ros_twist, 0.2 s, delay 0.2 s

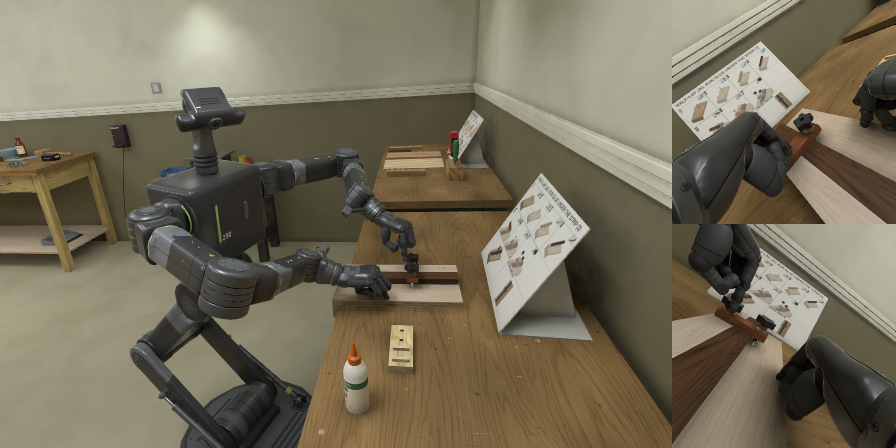R 505 51 886, 49 25 -84, 81 23 54, 0, tips 21 44 80, 17 50 125, 6 44 75, -10 40 67, -23 39 60. L 510 197 935, 31 -15 -94, -93 15 -33, 0, tips 21 -44 80, 18 -53 126, 6 -44 74, -10 -40 66, -23 -39 60. Base. Camera 854 -820 1466, -45 82 -37, 89 45 -7

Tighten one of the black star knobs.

right_twist: {linear: {x: 0.002, y: 0.000, z: -0.001}, angular: {x: 0.00, y: 0.00, z: 0.00}}
right_gripper: {position: 0.000}
right_thumb: {thumb_x: 0.000, thumb_y: 0.000, thumb_z: 0.000}
right_index: {index_x: 0.000, index_y: 0.000, index_z: 0.000}
right_middle: {middle_x: 0.000, middle_y: 0.000, middle_z: 0.000}
right_ring: {ring_x: 0.000, ring_y: 0.000, ring_z: 0.000}
right_little: {little_x: 0.000, little_y: 0.000, little_z: 0.000}
left_twist: {linear: {x: 0.004, y: 0.001, z: 0.001}, angular: {x: 0.02, y: -0.01, z: -0.01}}
left_gripper: {position: 0.000}
left_thumb: {thumb_x: 0.000, thumb_y: 0.000, thumb_z: 0.000}
left_index: {index_x: -0.002, index_y: 0.011, index_z: -0.003}
left_middle: {middle_x: 0.000, middle_y: 0.000, middle_z: 0.000}
left_ring: {ring_x: 0.000, ring_y: 0.000, ring_z: 0.000}
left_little: {little_x: 0.000, little_y: 0.000, little_z: 0.000}
cmd_vel: {linear: {x: 0.000, y: 0.000}, angular: {z: 0.00}}
